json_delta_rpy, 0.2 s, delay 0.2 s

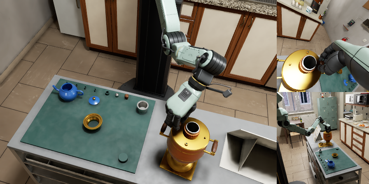R 722 303 284, 2 0 -100, 83 -56 1, 14, tips 20 37 149, 31 70 150, 8 70 150, -13 51 67. Base. Camera 1274 299 1093, -61 -18 -77, -33 94 4

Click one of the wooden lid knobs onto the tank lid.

{"arm": {"grip": 0.00}}
